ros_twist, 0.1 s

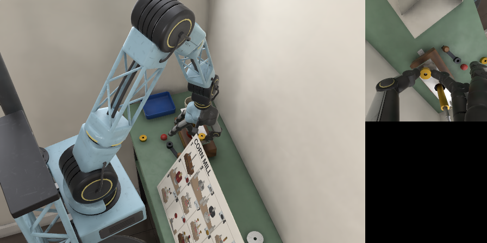R 515 130 124, 1 1 -100, -66 75 0, 23, tips 0 -26 175, 30 109 169, 0 21 177, -30 108 169. Camera -52 -772 1482, 30 56 -77, 88 -48 -1

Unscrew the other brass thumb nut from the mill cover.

twist: {linear: {x: -0.001, y: 0.003, z: 0.017}, angular: {x: 0.00, y: 0.00, z: 0.00}}
gripper: {position: 0.009}
thumb: {thumb_x: 0.000, thumb_y: 0.000, thumb_z: 0.000}
index: {index_x: 0.000, index_y: 0.000, index_z: 0.000}
middle: {middle_x: 0.000, middle_y: 0.000, middle_z: 0.000}
ring: {ring_x: 0.000, ring_y: -0.027, ring_z: 0.015}
